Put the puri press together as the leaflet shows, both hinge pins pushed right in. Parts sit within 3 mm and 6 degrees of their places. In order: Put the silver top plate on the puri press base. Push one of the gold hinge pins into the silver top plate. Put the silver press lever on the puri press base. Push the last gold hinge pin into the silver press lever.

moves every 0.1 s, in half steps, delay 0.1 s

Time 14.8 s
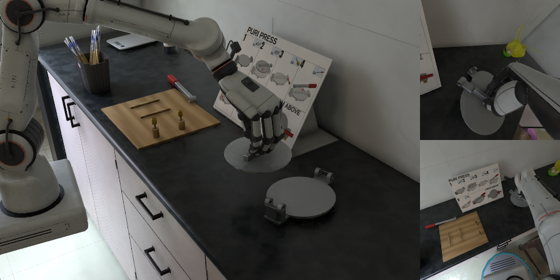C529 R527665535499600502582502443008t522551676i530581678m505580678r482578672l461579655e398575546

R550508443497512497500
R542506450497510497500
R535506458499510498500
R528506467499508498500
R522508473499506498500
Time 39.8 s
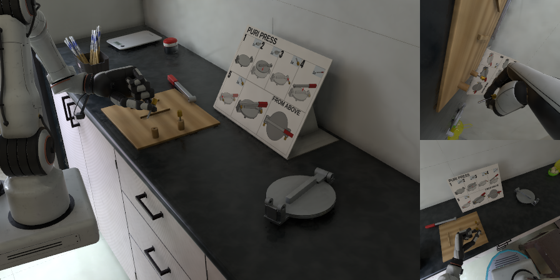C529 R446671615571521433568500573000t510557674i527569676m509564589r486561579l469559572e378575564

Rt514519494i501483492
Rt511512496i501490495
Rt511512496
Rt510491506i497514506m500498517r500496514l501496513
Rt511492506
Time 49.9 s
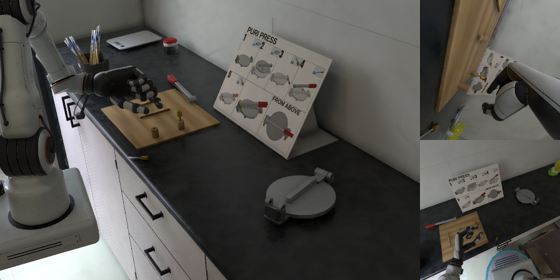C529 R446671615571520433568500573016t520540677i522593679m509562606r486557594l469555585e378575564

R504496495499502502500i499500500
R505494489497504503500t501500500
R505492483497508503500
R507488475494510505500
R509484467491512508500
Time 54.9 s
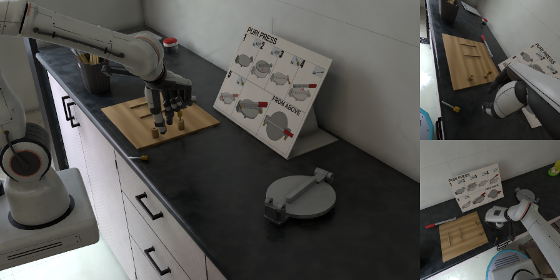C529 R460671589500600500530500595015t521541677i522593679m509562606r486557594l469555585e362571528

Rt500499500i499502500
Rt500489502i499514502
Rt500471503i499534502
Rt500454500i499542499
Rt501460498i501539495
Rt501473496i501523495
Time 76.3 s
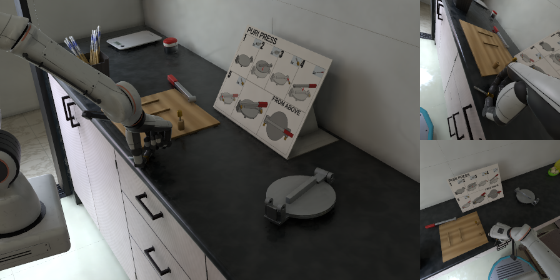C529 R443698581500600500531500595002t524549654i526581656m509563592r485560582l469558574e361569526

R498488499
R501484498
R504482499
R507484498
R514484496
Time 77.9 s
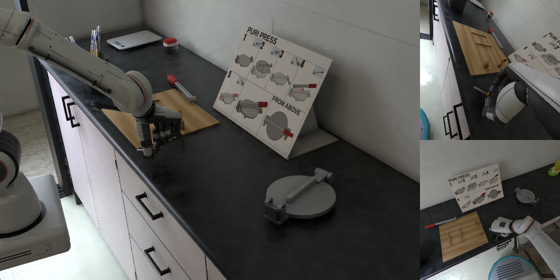C529 R451691580500600500531500595002t524549654i526581657m509563592r485560582l469558574e363569526

B524500500
B537500500
B541500500
B536500500
B522500500
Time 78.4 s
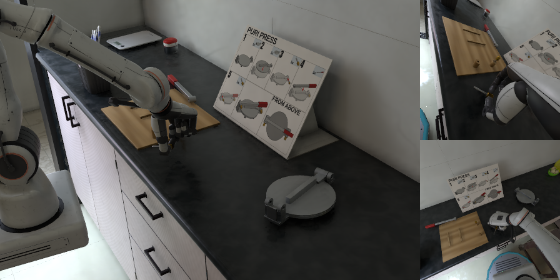C529 R468692587500600500531500595002t524549654i526581657m509563592r485560582l469558574e380569533

hold
hold
hold
hold
hold
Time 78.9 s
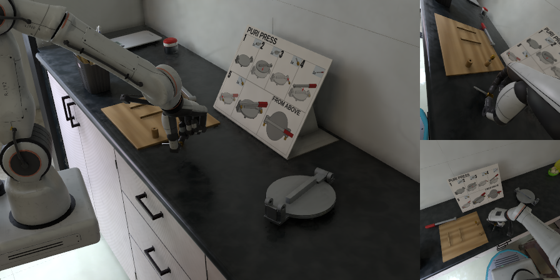C529 R469691587500600500531500595002t524549654i526581657m509563592r485560582l469558574e381569534

hold
hold
R501496498
R504492495
R509488492502502501500
R513482489502504501500
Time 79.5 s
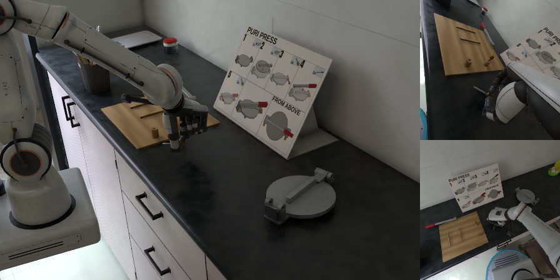C529 R470690586500600501532499595002t524549654i526581657m509563592r485560582l469558574e381569533

R521478485502504501500
R526474481502504501500
R532474474502506501500t501503499i501496498
R539472472502506499500
R547472466504508499500
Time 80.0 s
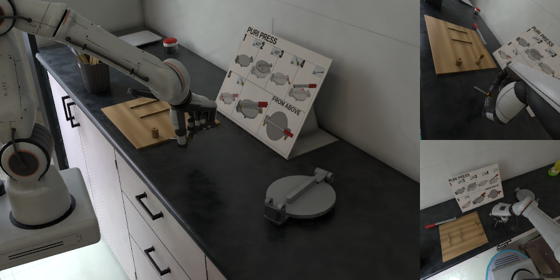C529 R480682580500600504537496593002t525549654i526581656m509563592r485560582l469558574e382569533

R553474459504508501500
R561476453504508501500
R564480452504510499500
R564484450502510499500
R564486450502508499500
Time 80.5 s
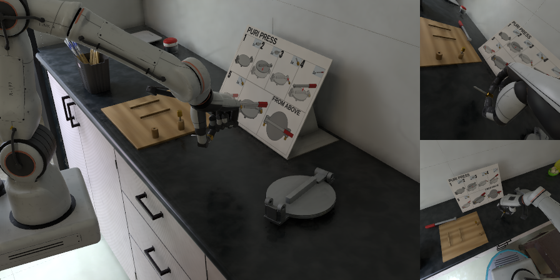C529 R495677568500600508544493589002t525549654i526581656m509563592r485560582l469558574e392570533

R566488450504508499500
R566492450505510497500
R566494450503510497500
R566494450502508499500
R566496450502508499500
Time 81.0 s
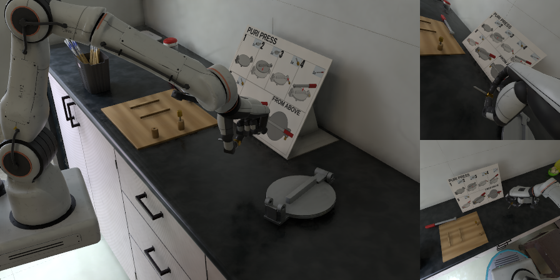C529 R514675554501599512551489585002t525549654i526581656m509563592r485560582l469558574e407574529

R566498452503510497500
R568498453503510497500
R570498453505508497500
R569498455505508497500
R571500456503510497500
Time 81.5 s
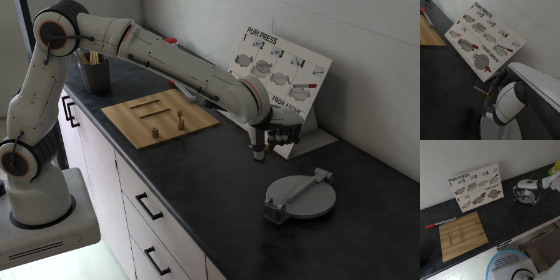C529 R533675541503599516557485581002t525549654i526581656m509563592r485560582l469558574e422581523

R570500458503510497500
R570502460503508497500
R573502465503508497500
R576504468503508497500
R577508472503508497500
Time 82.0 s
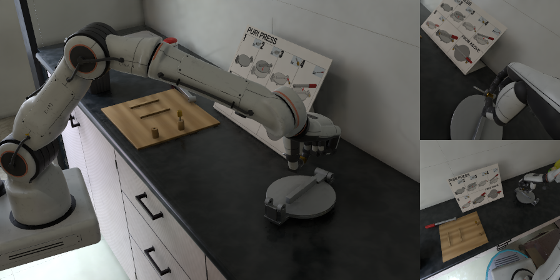C529 R554676531504598519563483576002t525549654i526581656m509563592r485560582l469558574e438594516

R578514477503508497500
R576518482503508497500
R570522487503506497500
R560528492501506496500
R549532495501506496500
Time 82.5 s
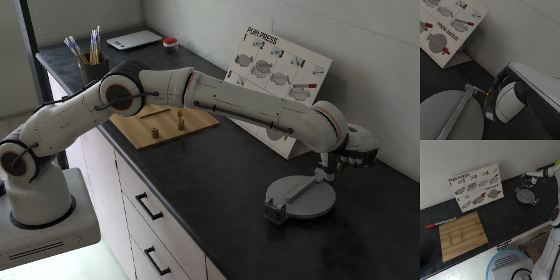C529 R574682525505598521567481571002t525549654i526581656m509563592r485560582l469558574e453614512

R537532500
R528532504501502496500
R517526507
R511522505
R505514504
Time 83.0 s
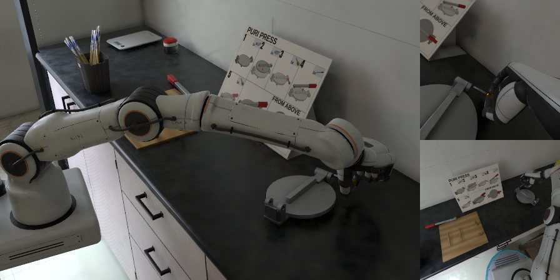C529 R582691525506597522568480570002t525549654i526581656m509563592r485560582l469558574e459627511

R501508502
R499500502
hold
hold
hold
hold
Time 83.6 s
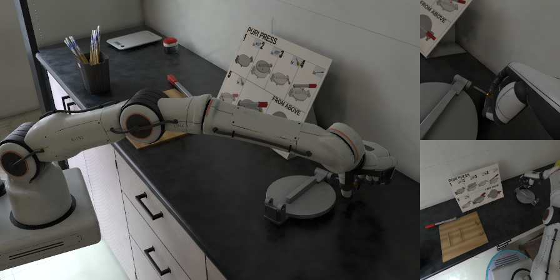C529 R582693526507597522568479570002t525549654i526581656m509563592r485560582l469558574e459627511

hold
R495496503
R494496505
hold
R498496501
hold
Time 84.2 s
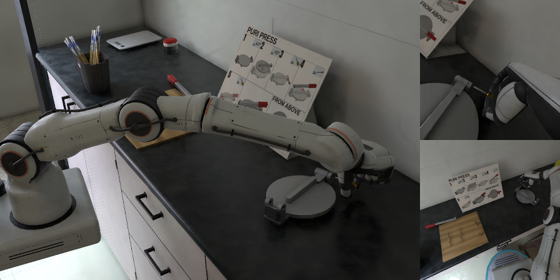C529 R582692526507597522568479570002t525549654i526581656m509563592r485560582l469558574e459626511

hold
R496498501
R493500502
R493498504
R493498504
hold
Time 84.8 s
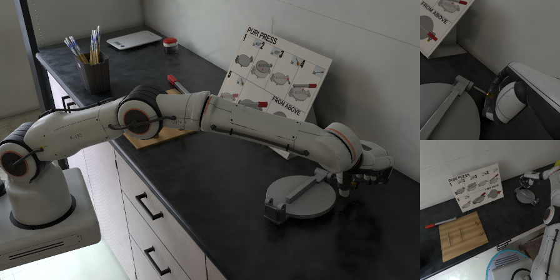C529 R581693527507597522568479570002t525549654i526581656m509563592r485560582l469558574e458624512

R495498503
R494496505
R494496505
R494498505
R493498504
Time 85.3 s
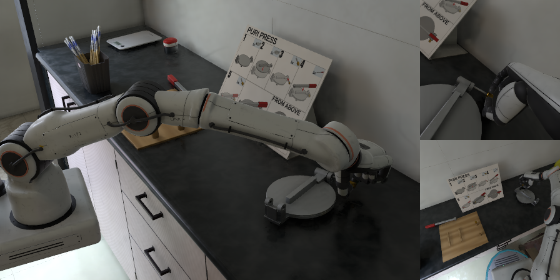C529 R580693527507597522568479570002t525549654i526581656m509563592r485560582l469558574e458622512

R494498505
R494496505
hold
R495496503
R494496505
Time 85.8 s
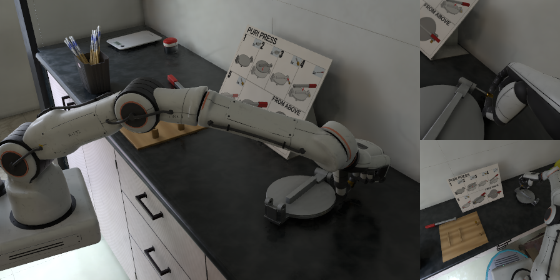C529 R579693528507597522568479570002t525549654i526581656m509563592r485560582l469558574e457621513

R494496505
R494498505
hold
R494498505t500502499
R493498504
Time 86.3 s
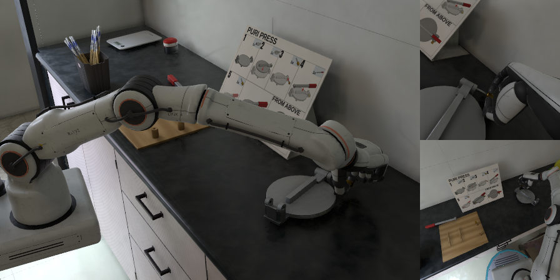C529 R579693529507597522568479570002t524549654i526581656m509563592r485560582l469558574e456619513

R498498499
hold
hold
R498496501
hold
hold
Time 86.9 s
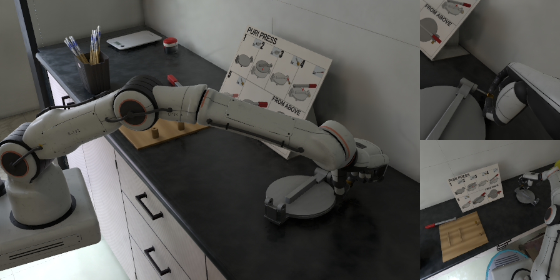C529 R579693529507597522568479570003t524548655i526581656m509563592r485560582l469558574e457620513

Rt500504499
R498498501498502501500
R498496499494502505500
R498496501492500506500
R498498501491498508500
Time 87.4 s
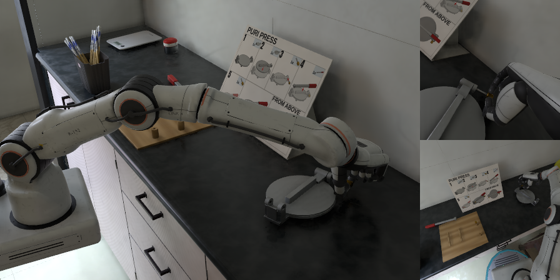C529 R578693529503598518569485571002t524549655i526581656m509563592r485560582l469558574e457620514

R498498501489498509500
R498496501489500509500
R498496501491502508500
R498498501492500506500
R495496503494500505500
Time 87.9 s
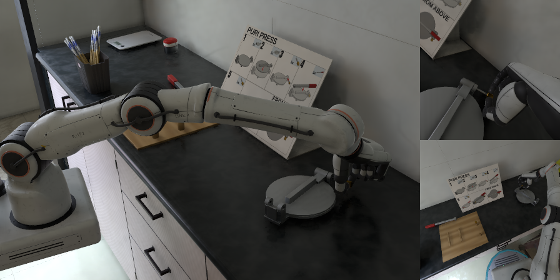C529 R578693528496599510570496571002t524549655i526581656m509563592r485560582l469558574e460625516

R495498503495500503500
R495498503497500503500
R494498505
R494498505498498501500
R493496504
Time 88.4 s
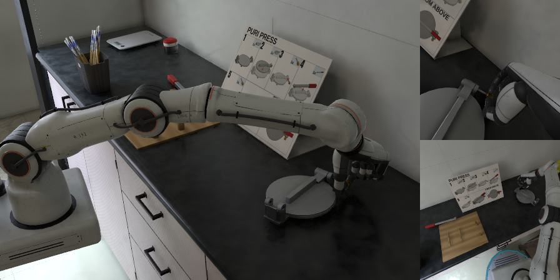C529 R577693529493599508570499572002t524549655i526581656m509563592r485560582l469558574e460626517

hold
R495496503
R494498505499500502500
R492498506
R492498506498500501500
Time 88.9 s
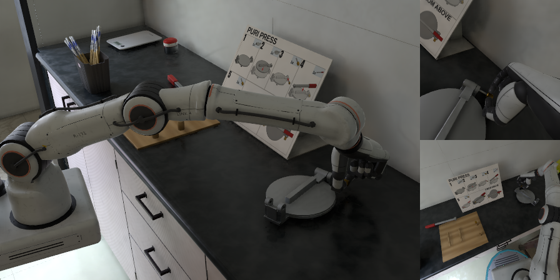C529 R576693530492599507570501572002t524549655i526581656m509563592r485560582l469558574e460625517

R493496504
R494496505
R493496504499500502500
R492498506498500501500
R492498506
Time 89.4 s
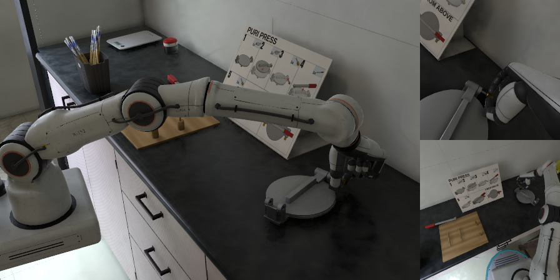C529 R575693531491599505570503572002t524549655i526581656m509563592r485560582l469558574e459623518

R492498506
R493498504499500502500
R493496504
R493496504498500501500t501504498
R493496504
